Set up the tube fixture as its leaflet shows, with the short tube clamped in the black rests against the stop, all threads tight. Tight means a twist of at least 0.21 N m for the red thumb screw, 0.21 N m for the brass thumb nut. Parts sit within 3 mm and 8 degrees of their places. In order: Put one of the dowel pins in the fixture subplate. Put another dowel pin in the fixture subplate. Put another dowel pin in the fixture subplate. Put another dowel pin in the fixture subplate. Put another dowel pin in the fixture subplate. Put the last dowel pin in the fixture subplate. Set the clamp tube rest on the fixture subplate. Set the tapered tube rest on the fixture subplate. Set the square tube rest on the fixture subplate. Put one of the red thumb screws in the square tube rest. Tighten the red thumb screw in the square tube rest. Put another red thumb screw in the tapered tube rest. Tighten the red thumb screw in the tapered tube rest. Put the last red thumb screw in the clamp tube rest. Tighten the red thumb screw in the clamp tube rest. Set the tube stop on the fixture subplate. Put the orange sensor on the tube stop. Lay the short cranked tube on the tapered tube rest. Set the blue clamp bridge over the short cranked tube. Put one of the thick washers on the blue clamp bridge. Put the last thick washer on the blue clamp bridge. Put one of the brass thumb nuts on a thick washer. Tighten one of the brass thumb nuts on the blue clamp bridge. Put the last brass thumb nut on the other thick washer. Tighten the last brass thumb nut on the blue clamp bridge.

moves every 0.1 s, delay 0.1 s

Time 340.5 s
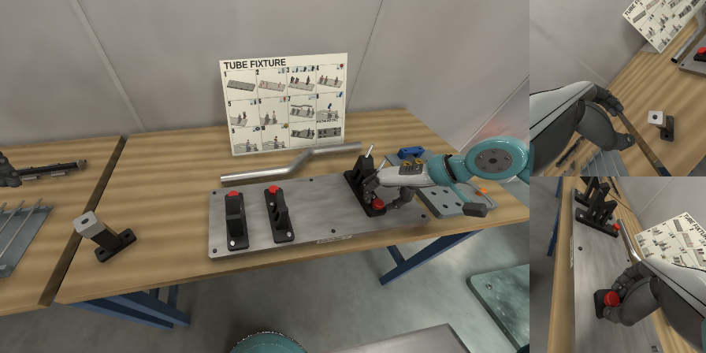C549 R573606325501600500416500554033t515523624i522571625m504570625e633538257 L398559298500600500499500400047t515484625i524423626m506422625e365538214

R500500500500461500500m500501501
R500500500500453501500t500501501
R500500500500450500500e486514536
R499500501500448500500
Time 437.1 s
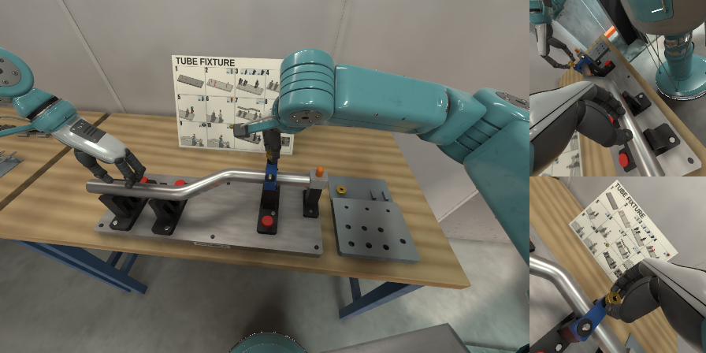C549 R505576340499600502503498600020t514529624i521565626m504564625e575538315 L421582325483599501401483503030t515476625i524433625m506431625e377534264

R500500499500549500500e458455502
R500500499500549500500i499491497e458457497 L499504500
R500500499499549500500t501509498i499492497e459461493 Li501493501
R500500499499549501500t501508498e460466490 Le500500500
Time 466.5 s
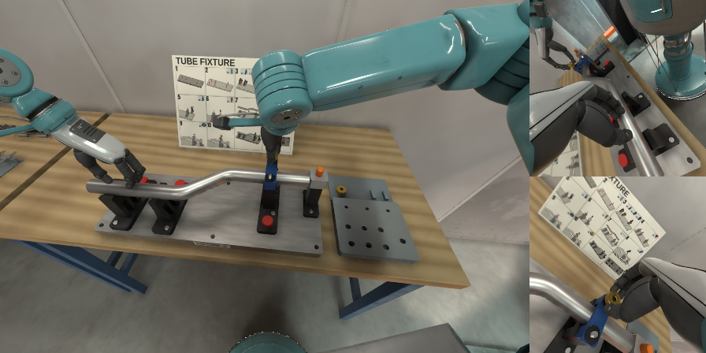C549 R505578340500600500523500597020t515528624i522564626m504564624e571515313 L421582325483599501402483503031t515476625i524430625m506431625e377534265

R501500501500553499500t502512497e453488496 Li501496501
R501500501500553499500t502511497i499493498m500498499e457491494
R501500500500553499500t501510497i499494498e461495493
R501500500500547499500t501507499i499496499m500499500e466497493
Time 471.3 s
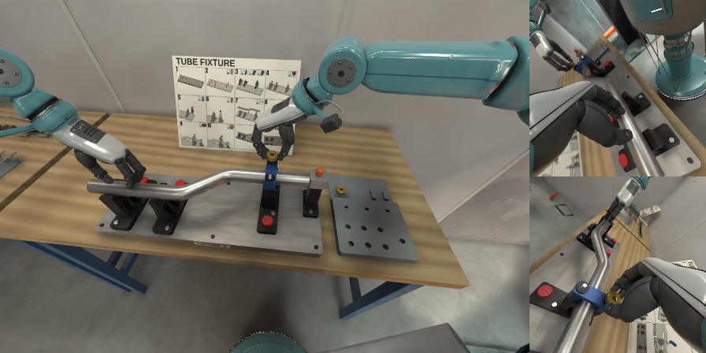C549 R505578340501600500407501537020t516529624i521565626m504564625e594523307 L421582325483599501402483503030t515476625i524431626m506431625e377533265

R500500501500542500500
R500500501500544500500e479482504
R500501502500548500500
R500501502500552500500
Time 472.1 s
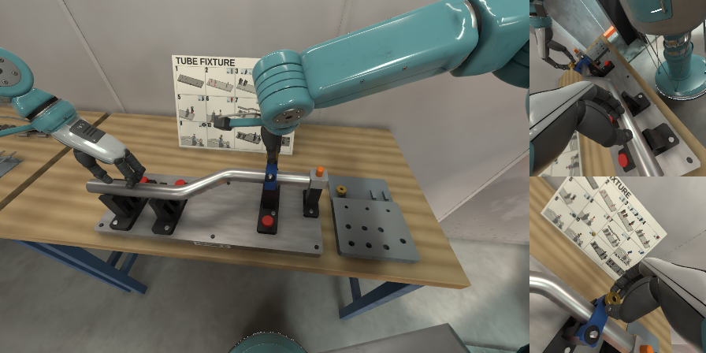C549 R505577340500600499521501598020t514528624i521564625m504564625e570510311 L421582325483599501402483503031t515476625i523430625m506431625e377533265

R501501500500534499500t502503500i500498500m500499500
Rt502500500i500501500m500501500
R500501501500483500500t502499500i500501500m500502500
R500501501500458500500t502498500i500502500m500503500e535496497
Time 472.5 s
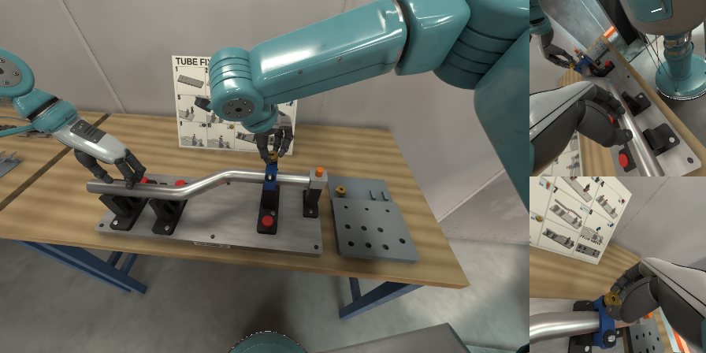C549 R505578340500600499563500578023t512527624i522565626m504564625e560511312 L421582325483599501402483503030t515476625i524431626m506431625e377533265

R500501501500447500500t502498500i500502500m500503500
R500501501499445500500t501496500i500505500m500505500
R500500500499445501500e553510491
R500500500499445501500t501498500
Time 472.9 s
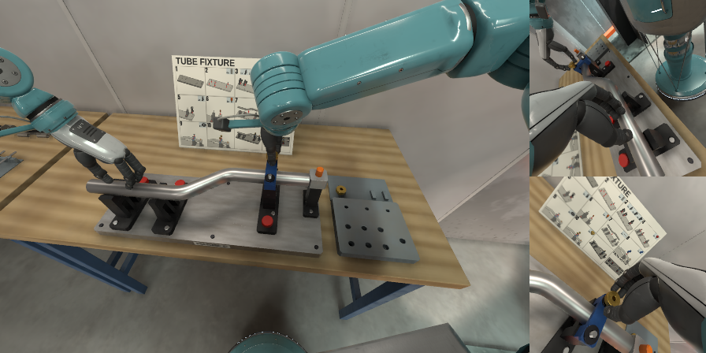C549 R505578340501600499502501600028t514524624i522568626m504568625e575511310 L421582325483599501401483503030t515476625i524431626m506431625e377533265

R500500500500449501500e538510489 Li500494500
R499500501500453501500e525506491
R499500501500456501500
R500500502500459501500
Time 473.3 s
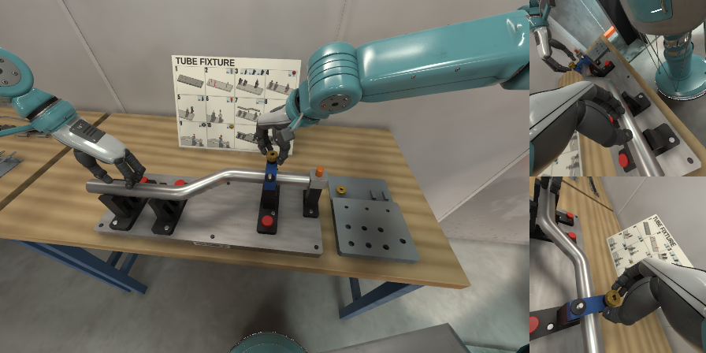C549 R505578340502600500433501574033t515522624i521571626m504570625e591515306 L421582325483599501402483503030t515476625i524431625m506431625e377533264

R500500502499460501500m500501501e505518504
R499500501499459501500
R499500501500457501500e490521510
R500501501500455500500
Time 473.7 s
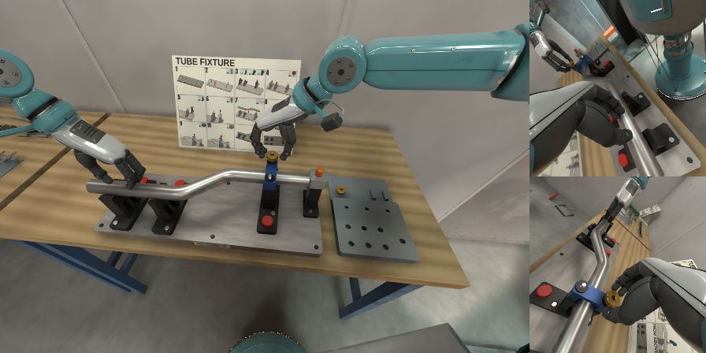C549 R505578340501600499401501515034t515522624i521571626m504571626e592525308 L421582325483599501402483503031t515476625i524430625m506431625e377534265

R500501501500451500500 Li500495502
R499501500500447500500
R499501500500445500500e448509516
R499501500500444500500 Li500495501
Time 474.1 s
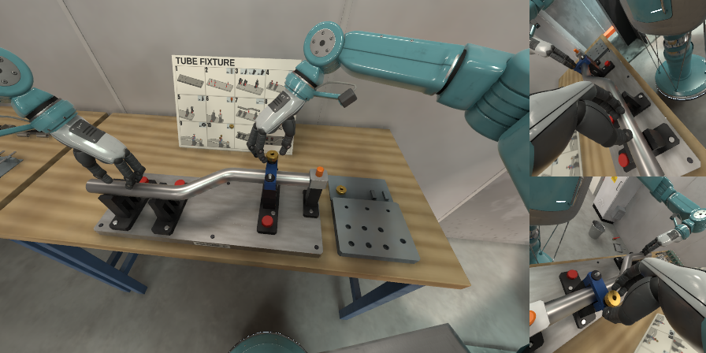C549 R505577340500600500417500444034t515522624i521571626m504571626e576532315 L421581325483599501402483503030t515476625i524431626m506431625e377533264

R499500501500444500500
R499501501500452499500e446498502
R500501501500472498500
hold
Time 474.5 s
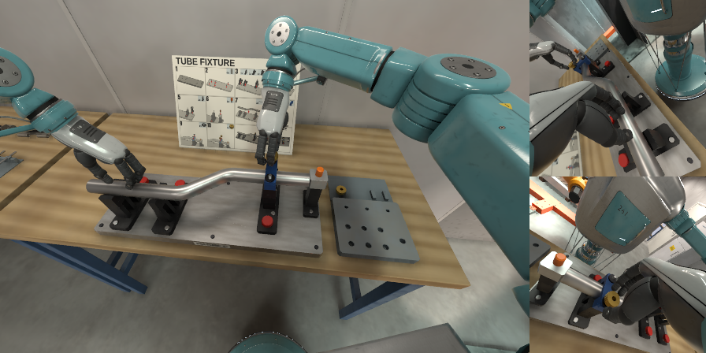C549 R505578340499600499471498404034t515522624i521571626m504571626e558533317 L421582325483599501402483503030t515476625i524431626m506431625e377533265

R501500501
hold
Rt500504500i500495500m500495500
R500500503502501500500t500505500i500493500m500494500
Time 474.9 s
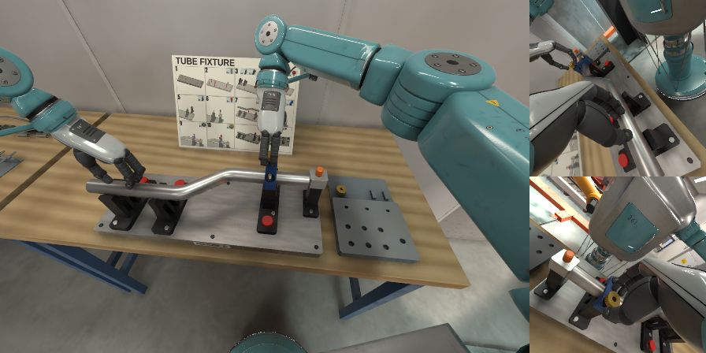C549 R505577340500600499479499402034t515522624i521571626m504571626e555532317 L421582325483599501402483503030t515476625i524431626m506431625e377533265

R500500504502502500500t500505500i500493500m500494500 Li501495501
R500500503501503499500t500504500m500494499
R500500503500504499500t500504500i499498499m500498499
R501501502500507500500t500504500
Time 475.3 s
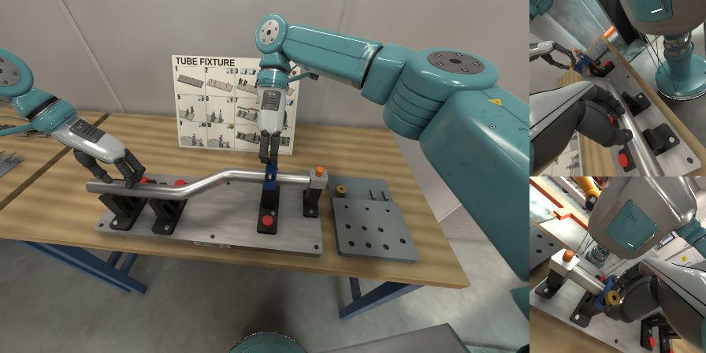C549 R505577341501600501477501403023t515528624i522567627m504565626e556531317 L421582325483599501402483503030t515476625i524431626m506431625e377533265

R501501502501510500500t500504500
R500500502501511500500t500502499i500495499m501497499
R500500502500511500500t501513496i499487497m501493498
R500500502500512501500t503523491i499480494m501489496
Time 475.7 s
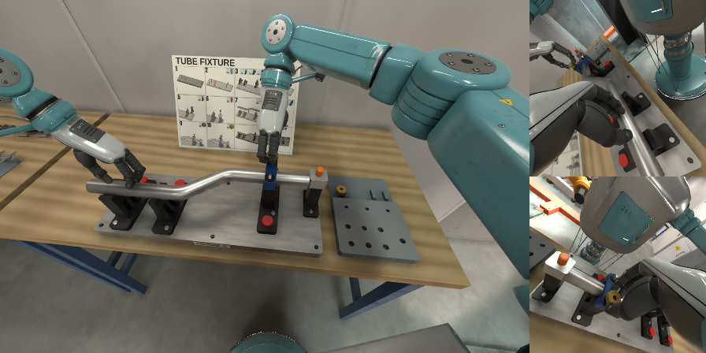C549 R505577341501600501465502406022t515530625i521568626m504566626e560532317 L421582325483599501402483503030t515476625i524431626m506431625e377533265

R500500502500512501500t504529488i498477492m500486495
R500500502500511500500
R499500503500511500500 Li500494500
R499500503500512501500t507528489e512497499
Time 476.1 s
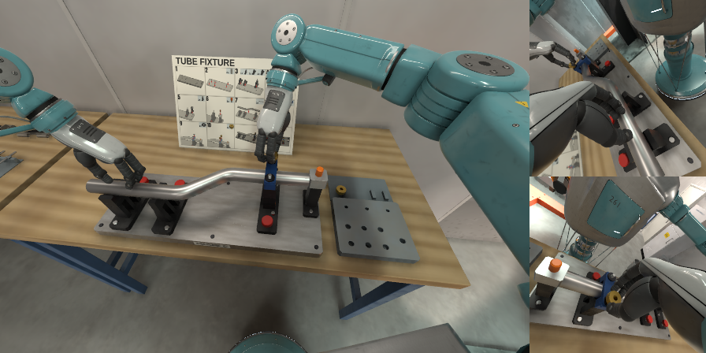C549 R506577341501600501451501413019t513532624i521566626m503566626e565532317 L421582325483599501402483503030t515476625i524431626m506431625e377533265

R499500503500512501500i499478492
R499500503501512500500
R499500503501512500500 Lm500500501
R500500503501512501500
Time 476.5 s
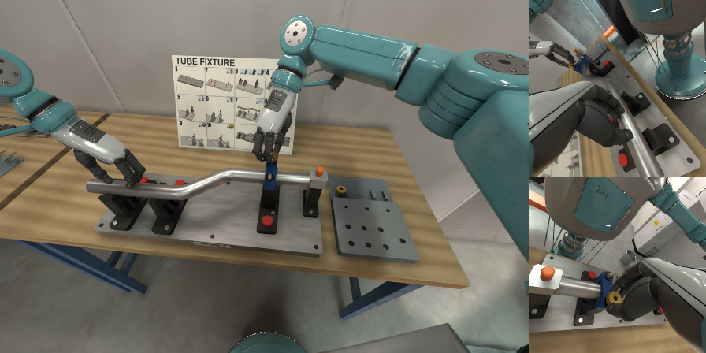C549 R506577341501600501436501423019t512532624i522565626m503566626e571531316 L421582325483598501402483503031t515476625i524430625m506431625e377533265

R500500503500512501500t509528488i498479492 Li500495502
R499500504500512500500 Lm500499501
R499500504500512500500
R500500503501512500500
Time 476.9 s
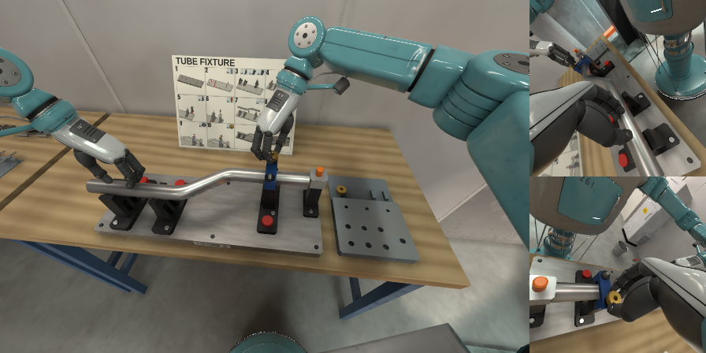C549 R506577341501600500425501434018t511532624i523566626m503565626e576532315 L421582325483599501402483503030t515476625i524430626m506431626e377533265

R501500502501511500500t511528489 Li501496501m500499500
R501500502500507500500
Rt512528488i497478492m501489495
hold
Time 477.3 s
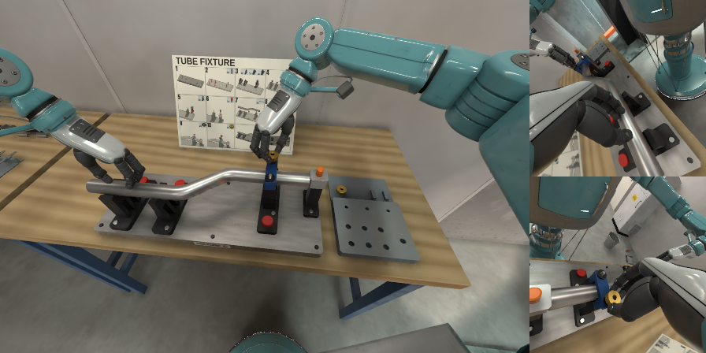C549 R506577341501600501418501443018t511532624i523566626m503564626e579531314 L421581325483599501402483503031t515476625i524430626m506431626e377533265

hold
R500500501501502500500t509519493i498485495m501493497
R499501500501503500500t502505499i500496499m500498499
R499501500500504500500t500499500i500501500m500501500
R499501500500500500500i500502500m500502500e499497500
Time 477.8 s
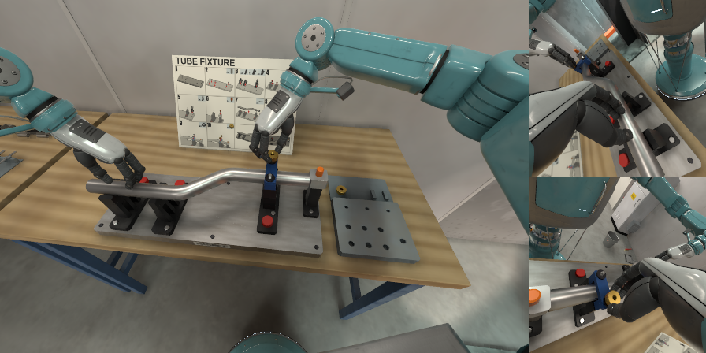C549 R505577340501600501417501445020t510530624i522566626m503565626e579531314 L421582325483599501402483503031t515476625i524431626m506430626e377533264

R499501501500479500500t501499500i500502500m500502500e479499505
R499501501500458499500t501499500i500502500m500503500
R499501500499448499500t502493500i500506500m500506500 Li500495501
R499500500499450499500t505502501i499495500m501496500e445499503
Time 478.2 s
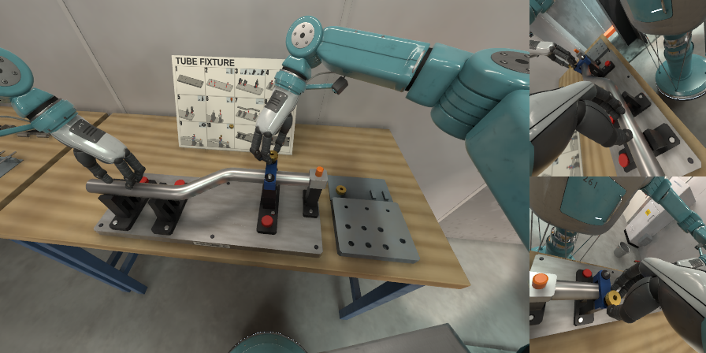C549 R505577340501600501445502417025t511529624i522569626m503568626e565532317 L421581325483599501402483503030t515476625i524431626m506430625e377533264

R499499501500469499500t504505501i499493500 Li499495500
R499499503500490499500t503505500i499492499
R501500503500501499500t501500499i499497499m500497499 Li500496500
R501500503500504500500t501512497i499489497m500495498
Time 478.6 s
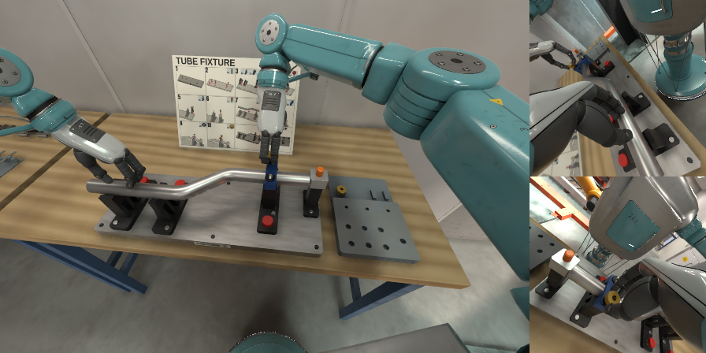C549 R505577341501600501478501402022t514529625i522567626m504565626e555531317 L421582325483599501402483503031t515476625i524430625m506431625e377533265

R501500503501507500500t503524492i499481494m501491496
R501500502501510500500t504531488i499475491m501488495
R501500502500511500500 Li500497501
R501500502500512500500t504529488
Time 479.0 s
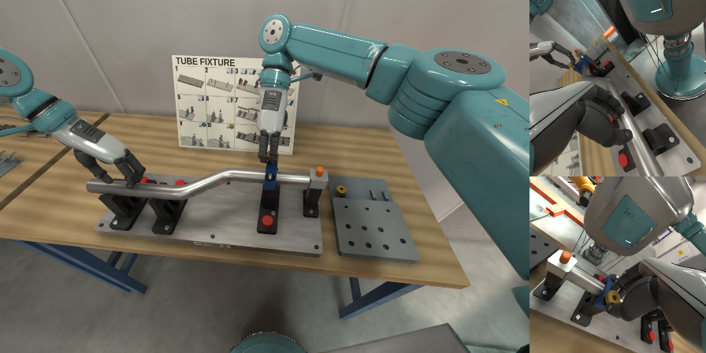C549 R505577341501600501470501405019t514531624i522566626m504565626e558532317 L421582325483599501402483503031t515476625i524430625m506431625e377533265

R500500502500512500500m500488495
R500500502500511500500
R500500502500511501500 Li500497501
R500500502500512501500
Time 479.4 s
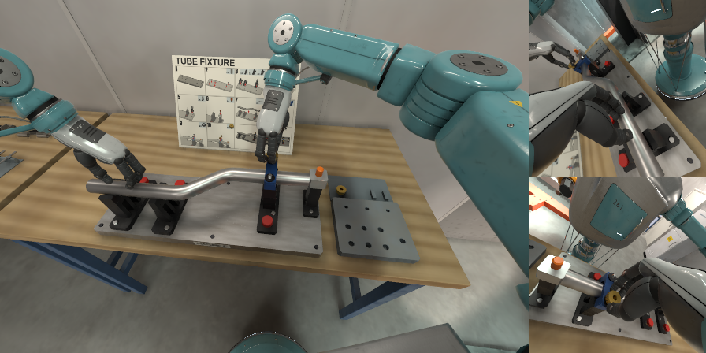C549 R505577341501600501455501411018t512532624i523565626m503565626e563532317 L421582325483599501402483503030t515476625i524430625m506431625e377533265

R500500503500512500500t508528488m501487495
R500500503501511500500e512496498
R500500503501512500500
R500500503500512500500t510528489
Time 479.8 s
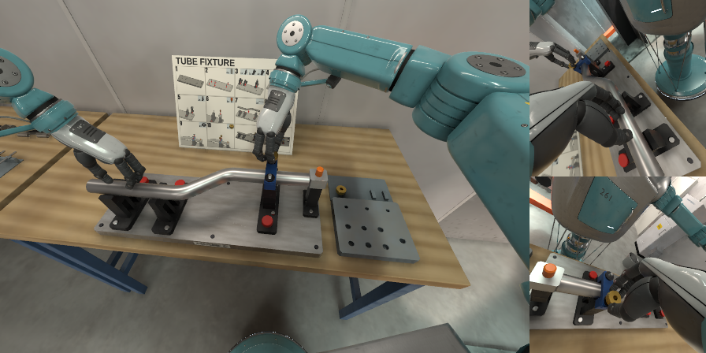C549 R506577341501600501442501419017t510533623i524565626m503565626e568532316 L421582325483599501402483503030t515476625i524431625m506431625e377533265

R500500503500512501500 Lm501499500
R500500503501512501500t512528488m501486494 Li501497501
R500500503501512500500
R499500504501513500500
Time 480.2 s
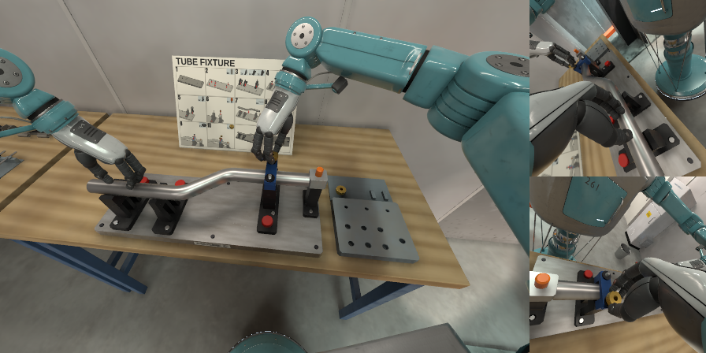C549 R506578341501600501430501429017t509532623i524564626m503566626e573532316 L421582325483599501402483503030t515476625i524431625m507431625e377533265

R500500504500513500500t514528488 Lm499500500
R500500503500512501500
hold
R500500503501504500500
